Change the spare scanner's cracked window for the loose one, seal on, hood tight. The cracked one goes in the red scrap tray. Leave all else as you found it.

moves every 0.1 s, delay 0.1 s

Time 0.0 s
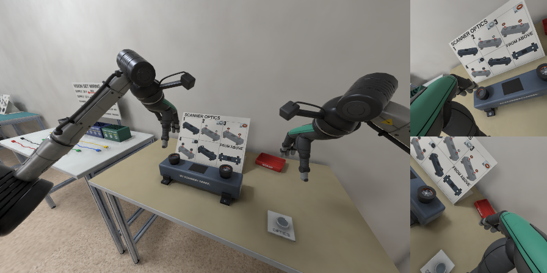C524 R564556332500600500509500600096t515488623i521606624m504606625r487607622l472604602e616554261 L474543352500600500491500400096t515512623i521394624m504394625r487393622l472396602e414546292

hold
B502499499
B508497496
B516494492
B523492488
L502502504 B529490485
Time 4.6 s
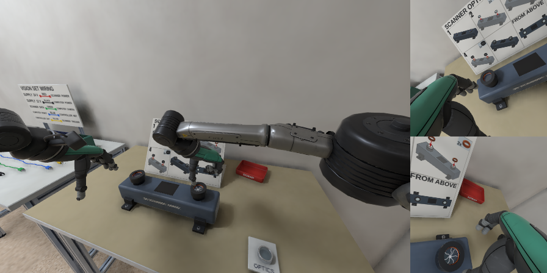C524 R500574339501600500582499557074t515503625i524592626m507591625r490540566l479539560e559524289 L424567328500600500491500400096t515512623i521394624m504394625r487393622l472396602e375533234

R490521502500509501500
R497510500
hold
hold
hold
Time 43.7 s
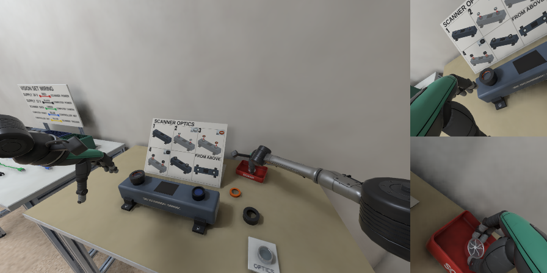C524 R562611398506598520528479594030t515525624i524569626m506570625r490543556l478541551e580550287 L424569328500600500491500400096t515512623i521394624m504394625r487393622l472396602e375532233

hold
Rt501510498i499493498m500497499
R500500499500499501500t499500500i500499500m500499500
R500500499500498501500t500499500i500501500m500501500
R501499499500498500500t500499500i500502500m500502500
R500491499t501499500i500502500m500502500
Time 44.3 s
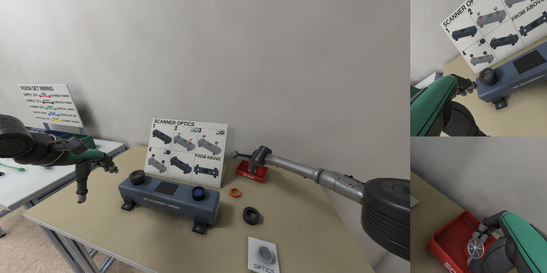C524 R562611398505598520527479594033t514523624i524570626m506571625r490543556l478541551e581550287 L424569328500600500491500400096t515512623i521394624m504394625r487393622l472396602e375532233

R499481499500500500500t500498500i500502500m500503500
R499474493499502501500t501492500i500509500m500508500r500499504l500499501
R498472484499505501500t500489500i500512500m500511500l501498505
R495474470498508501500i499509499m500507500r500498507l500499504
R492477457497510502500t500495500l500499503
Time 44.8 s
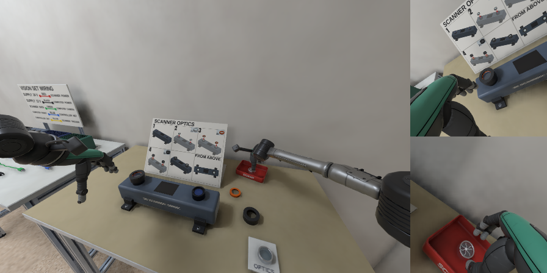C524 R561602395505598519530480593050t515516624i524580626m506580625r490542559l478540553e587545285 L424569328500600500491500400096t515512623i521394624m504394625r487393622l472396602e375532233

R490481449497510502500r500501503l500500502
R488486447497510502500r500500502
R488491447496511502500r500500502l501500502
R489494447495511502500
R489495447496511502500r500500502l500500502e511491491
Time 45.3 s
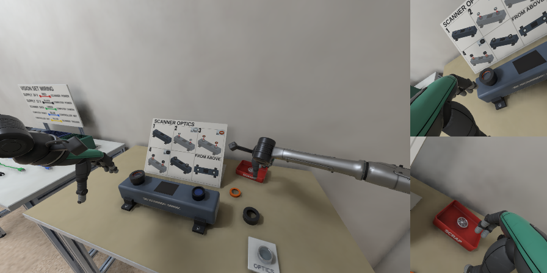C524 R557594372505599516545484588058t515510624i523584625m506583625r490541564l478540557e600538278 L424569328500600500491500400096t515512623i521394624m504394625r487393622l472396602e375532233

R489496446496511502500l500500502
R489499445496511502500
R489501445496511502500
R489503446496511502500
R489504447496510502500
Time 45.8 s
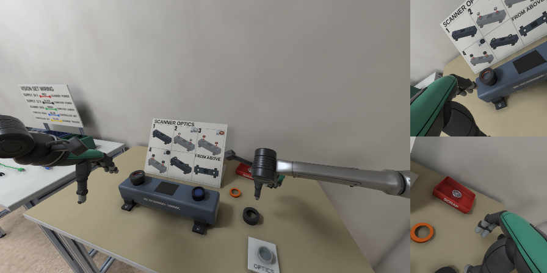C524 R551592341504600509563491577058t515510624i523584625m506583625r490541566l478539560e606536273 L424569328500600500491500400096t515512623i521394624m504394625r487393622l472396602e375532233

R489506448496510502500
R488508449496511501500e495492504
R488513450496511501500e490482507
R489516454496510501500e487479508
R492519467496508502500e488484507
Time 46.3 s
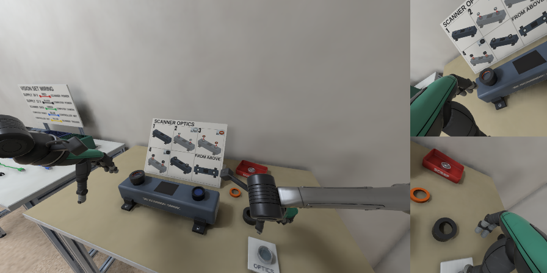C524 R545596314502600504577496564058t515510624i523584625m506583625r490541566l478539560e605533273 L424569328500600500491500400096t515512623i521394624m504394625r487393622l472396602e375532233

R496518481497506501500e491489506
R499512491e494496504
Re497500502
R500501499
hold
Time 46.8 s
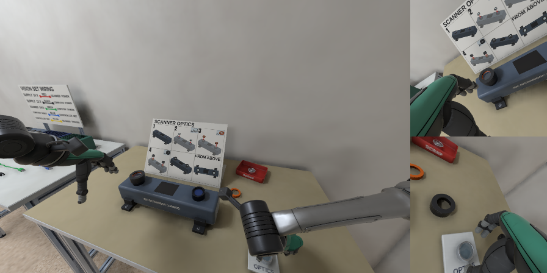C524 R543603304500600500582500557058t515510624i523584625m506583625r490541566l478539560e601529276 L424569328500600500491500400096t515512623i521394624m504394625r487393622l472396602e375532233

R500501500
R500508500
R501516500
R501518500
R500517500
